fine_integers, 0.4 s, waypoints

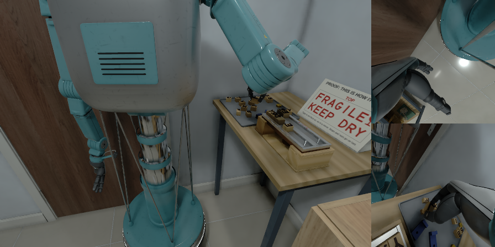R 134 -433 922, 0 -1 -100, 71 70 -1, 13, tips 15 27 124, 15 64 125, 7 44 63. L -74 279 542, -82 -3 -57, -54 -29 79, 96, tips 15 12 123, 21 -106 124, 4 -106 125. Base. Camera -648 -204 1268, 85 8 -52, 8 -100 -3
13397,-43285,92195,12150,28958,-106,1262,1491,2663,12426,1505,6415,12527,672,4435,6315,-7374,27865,54179,19157,-13973,-9741,9600,1517,1200,12309,2118,-10569,12423,408,-10623,12529,0,0,0

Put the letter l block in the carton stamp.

10719,-45956,93675,8271,30296,-18,0,1591,4076,12053,1707,5091,12137,671,4484,6243,-7366,27857,54177,19160,-13974,-9739,9600,1517,1195,12311,2120,-10564,12425,409,-10618,12530,-4,3,0
